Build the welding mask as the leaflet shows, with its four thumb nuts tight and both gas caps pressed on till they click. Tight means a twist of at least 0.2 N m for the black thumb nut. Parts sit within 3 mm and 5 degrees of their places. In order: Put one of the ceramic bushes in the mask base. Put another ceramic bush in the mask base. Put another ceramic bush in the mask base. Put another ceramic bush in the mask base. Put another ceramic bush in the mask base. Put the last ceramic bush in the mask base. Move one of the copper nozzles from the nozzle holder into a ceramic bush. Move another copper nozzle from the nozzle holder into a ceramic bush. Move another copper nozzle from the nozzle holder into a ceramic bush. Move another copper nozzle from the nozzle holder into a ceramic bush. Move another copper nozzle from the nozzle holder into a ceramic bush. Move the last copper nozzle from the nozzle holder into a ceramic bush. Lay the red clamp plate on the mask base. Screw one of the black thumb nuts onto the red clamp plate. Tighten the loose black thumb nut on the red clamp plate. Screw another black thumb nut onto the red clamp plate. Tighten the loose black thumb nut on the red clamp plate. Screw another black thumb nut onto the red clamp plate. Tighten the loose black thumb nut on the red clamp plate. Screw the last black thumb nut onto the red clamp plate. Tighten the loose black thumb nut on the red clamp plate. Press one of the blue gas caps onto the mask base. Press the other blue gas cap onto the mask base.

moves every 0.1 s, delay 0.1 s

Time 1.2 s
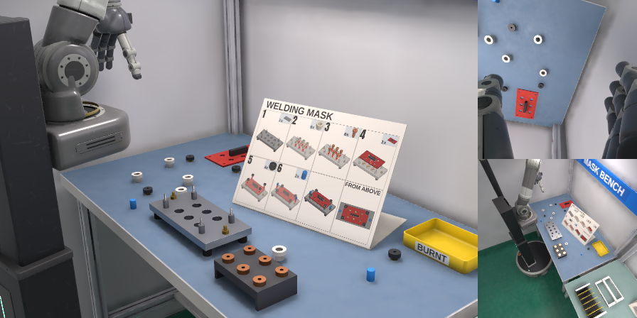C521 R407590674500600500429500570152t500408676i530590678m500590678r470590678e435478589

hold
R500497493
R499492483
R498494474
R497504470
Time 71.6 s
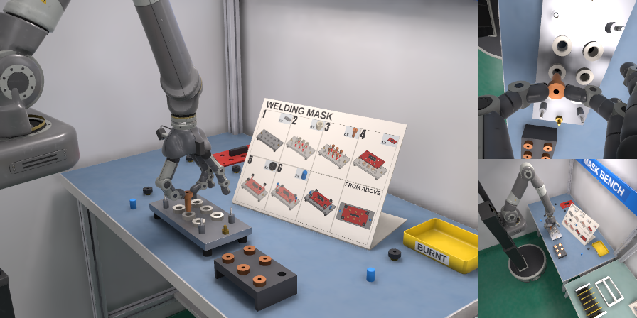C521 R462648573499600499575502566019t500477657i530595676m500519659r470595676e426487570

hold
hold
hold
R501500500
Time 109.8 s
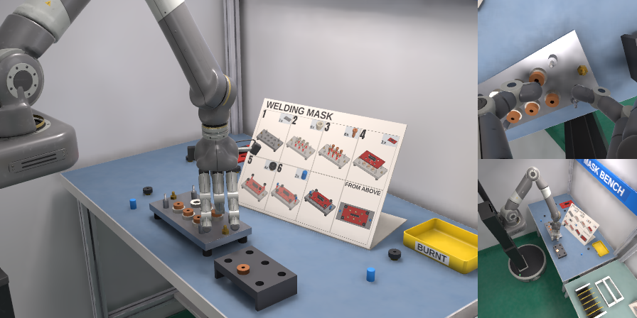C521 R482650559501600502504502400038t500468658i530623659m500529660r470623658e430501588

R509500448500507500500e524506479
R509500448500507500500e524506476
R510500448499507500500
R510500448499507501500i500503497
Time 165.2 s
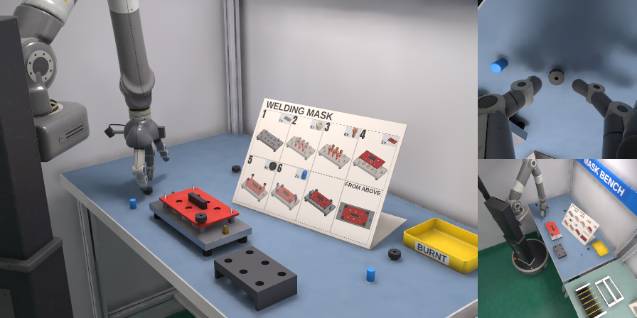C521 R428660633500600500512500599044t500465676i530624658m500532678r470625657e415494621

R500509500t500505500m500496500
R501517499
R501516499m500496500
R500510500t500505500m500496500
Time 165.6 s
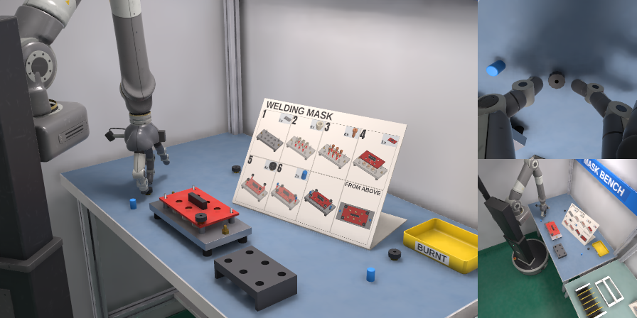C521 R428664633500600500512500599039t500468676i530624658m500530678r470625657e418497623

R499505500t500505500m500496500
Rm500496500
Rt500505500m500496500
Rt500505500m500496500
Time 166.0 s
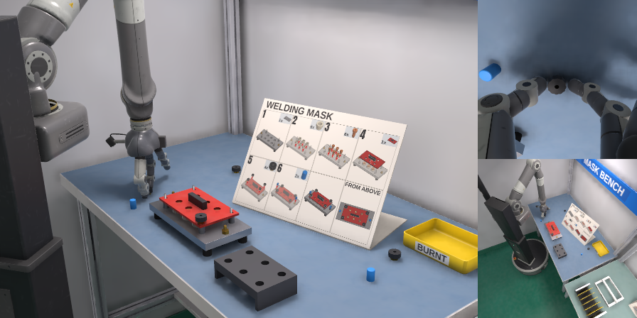C521 R428667633500600500512500599029t500473676i530624658m500525678r470625657e421500624

Rm500496500
Rt500505500m500496500
Rt500505498m500492497r500498501
Rt500515494i500497502m500476490r500495505
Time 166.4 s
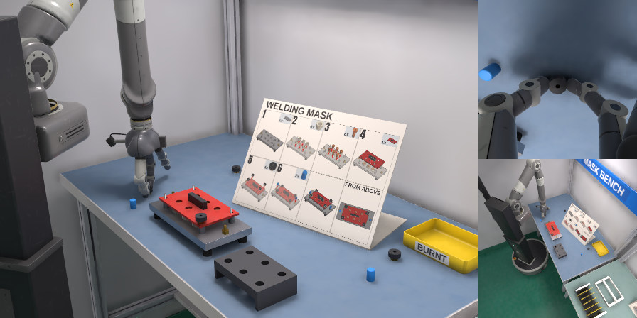C521 R428667633500600500512500599023t500476676i530624658m500523678r470625657e421500624

R500498500t500525488i500493506m500462480r500493506
R500487500t500527487i500491508m500459478r500492506
R500474500t500527487i500493506m500459478r500492506
R499463499i500494504r500492506
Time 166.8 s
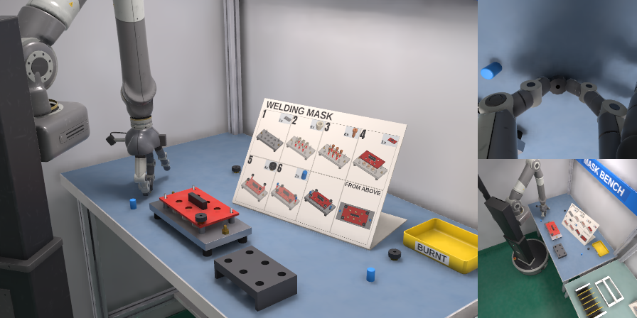C521 R428665633500600500512500599019t500479675i530616664m500521677r470618662e419497623

R500458500t500526488i500495504r500492505e456468485
R500459500r500492505
R500465501r500492505
R500480500r500492505
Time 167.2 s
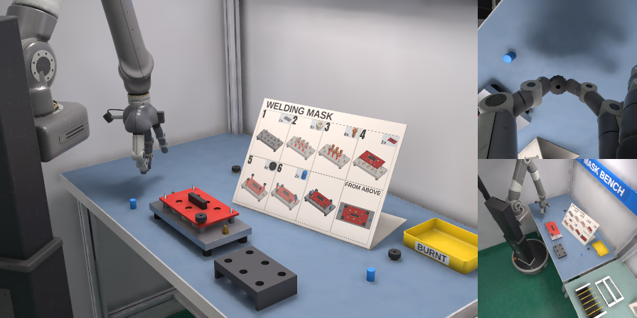C521 R428647633500600501512499599018t500479675i530608670m500521677r470608669e403484615

Ri500499500r500492505
hold
Ri500497501r500496502
Ri500494503 B500500499
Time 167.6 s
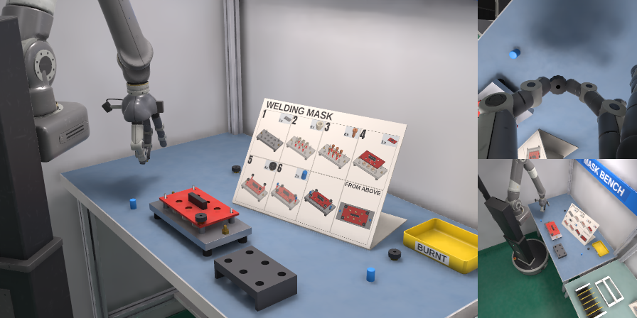C521 R428642633500600501512499599018t500479675i530607670m500521677r470600675e398481612

Ri500493504 B504500489
Ri500492504r500498500 B511500472
R502500500 B518499460
Ri500496502r500498501 B520499458
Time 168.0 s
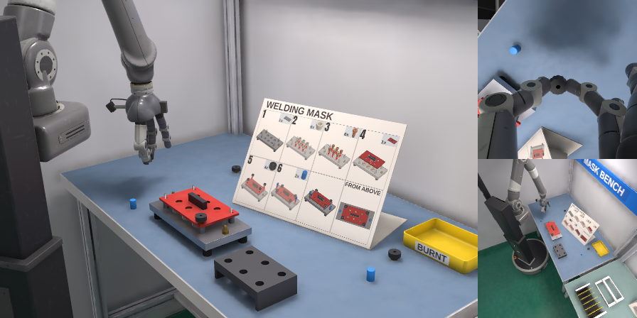C521 R432642631501600500517499599018t500479675i530600674m500521677r470597676e402481613

R500500500500500501500i500496501 B518500465
B512500478
B503500491
B490500492
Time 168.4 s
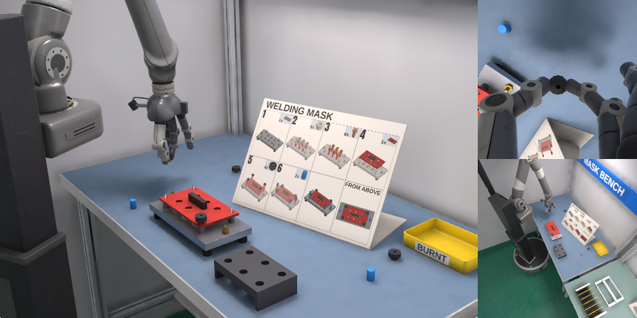C521 R445642631499600500528500596018t500479675i530594676m500521677r470595676e412481616

B475501481
B461502465
B451503457
B447504456
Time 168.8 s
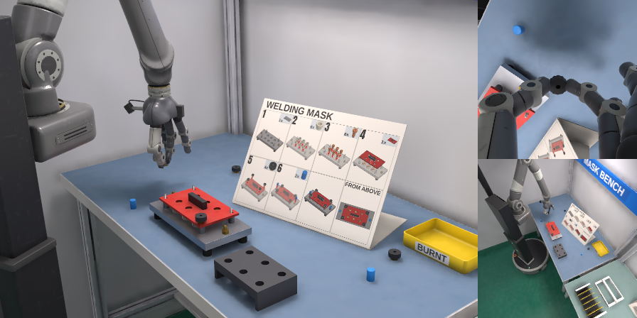C521 R443642621500600500531500595018t500479675i530594676m500521677r470595677e409481606

B447504458
B451503464
B461503473
B476502482
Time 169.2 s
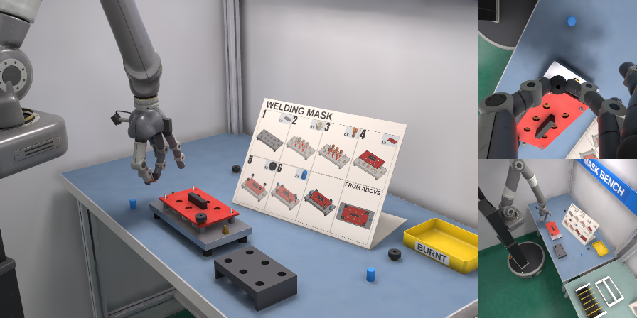C521 R437642593500600501542500591018t500479675i530594676m500521677r470595677e403481582

hold
hold
hold
hold
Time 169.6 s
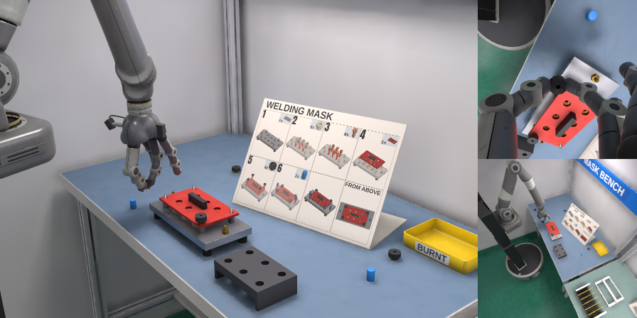C521 R436642586500600501545500589018t500479675i530594676m500521677r470595677e401481576

hold
R500500501
hold
hold
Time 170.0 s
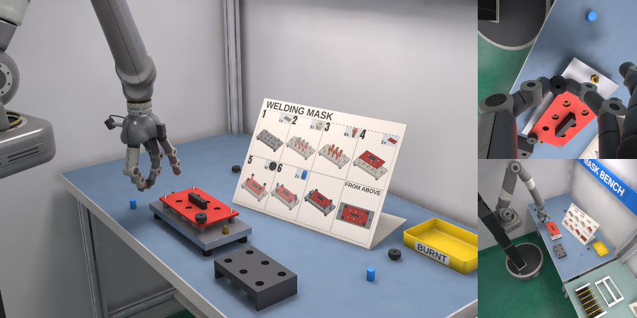C521 R436642586500600500545500589018t500479675i530594676m500521677r470595677e401481576

R500497500500485500500 B500500500
R501494500500470500500
R502494500500465501500
R503494501500465501500
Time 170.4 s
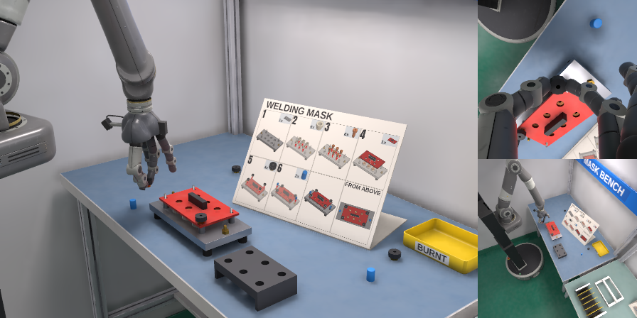C521 R436641586500600500524500597018t500479675i530594676m500521677r470595677e401480574

R505495501500465500500
R506496501500465500500
R505498502500466501500
R506498502500466501500
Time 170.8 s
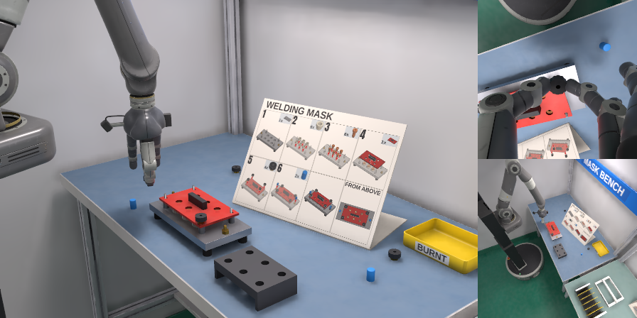C521 R438639586499600500469500595018t500479675i530594676m500521677r470595677e403479569

R507499502500465501500
R506499502500465501500
R506500501501466501500
R506500501501466501500e507502494
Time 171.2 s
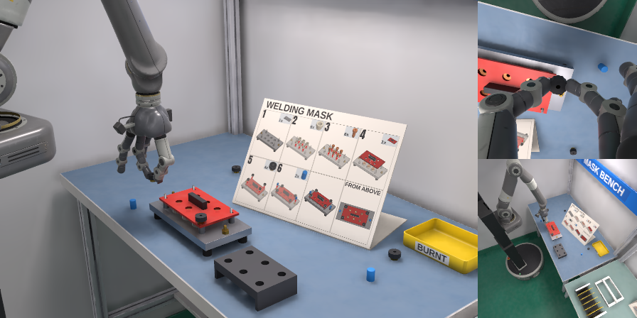C521 R440638587498600498425499566018t500479675i530594676m500521677r470595677e406480566

R506500501501465501500
R506501502501465501500
R507502502501466501500
R506502502501466501500
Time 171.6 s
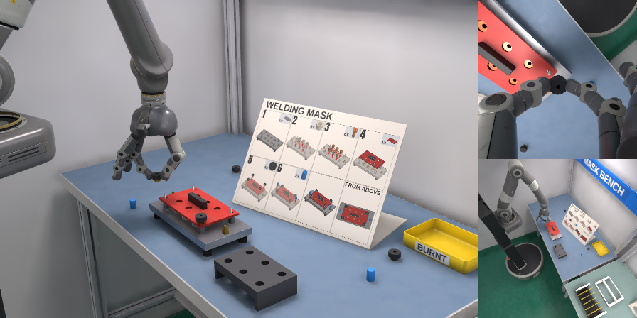C521 R443638588497600498402497518018t500479675i530594676m500521677r470595677e410481562

R504504501501465501500
R504505501501466501500e516507485
R503506501501469501500e518508481
R502507500501474501500e517508482
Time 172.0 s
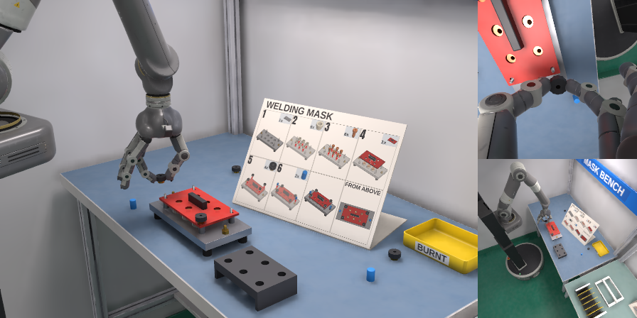C521 R445640589496600497407495465018t500479675i530594676m500521677r470595677e416483558

R500504500501485500500e510505489
hold
hold
R500500500
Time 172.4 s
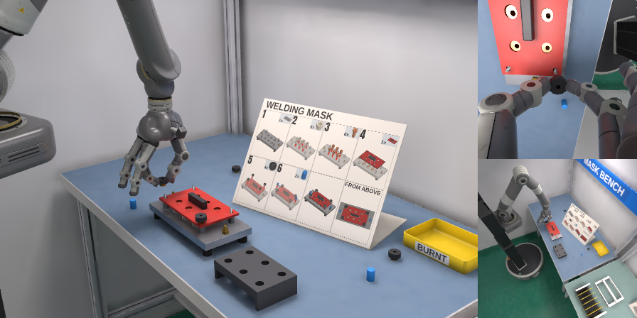C521 R446642589496600497418495442018t500479675i530594676m500521677r470595677e421485553

hold
hold
R501507500499500500500e507505502
R503513499498499499500e512510503
R503513499
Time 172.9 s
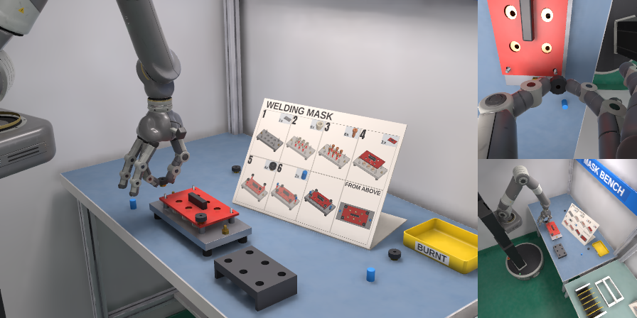C521 R446643589496600497418495443018t500479675i530594676m500521677r470595677e423486554

R501509500
R499507500
R500506500
R501506500
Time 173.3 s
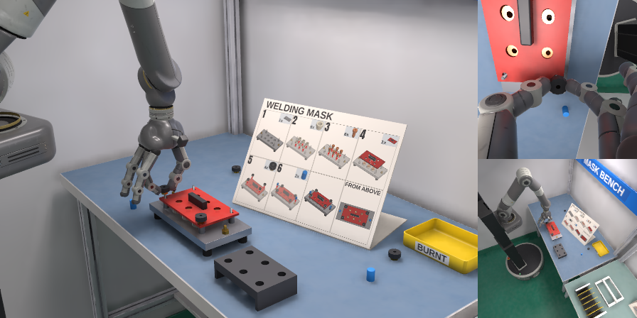C521 R446648588497600496419495442018t500479675i530594676m500521677r470595677e426490556

R500506500
hold
hold
hold
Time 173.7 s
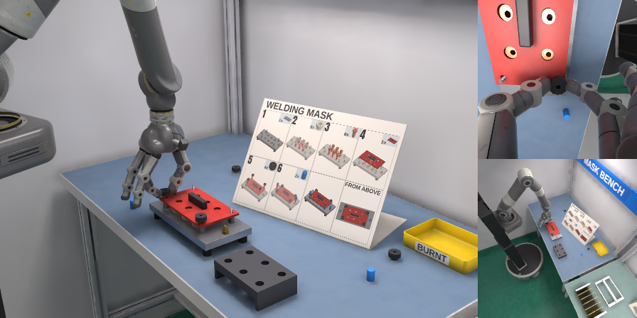C521 R446650589497600496419495442018t500479675i530594676m500521677r470595677e427491557

R500501500501520499500
R500501499502539498500
R500500499502545497500
R500500499501542497500
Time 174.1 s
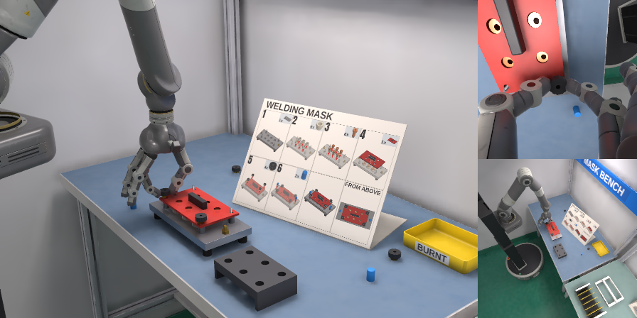C521 R447650588498600498405497468018t500479675i530594676m500521677r470595677e426490558

R500501500500526498500
R500500500500509499500
hold
hold
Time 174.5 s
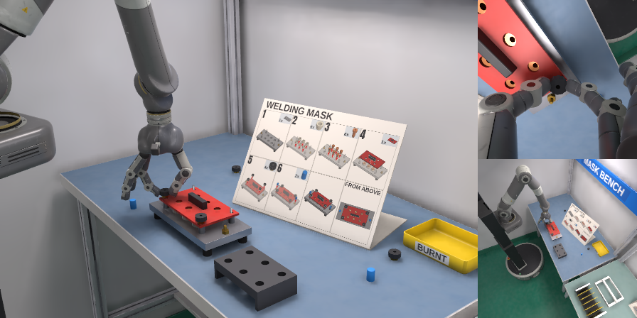C521 R446650588500600500400500508018t500479675i530594676m500521677r470595677e423489562

Rt500520492m500467485
Rt500507498m500488496
Rt500499500m500501500
R500500500500500500500t500498500m500502500
Rt500497500m500503500
R500501500t500496500m500503500
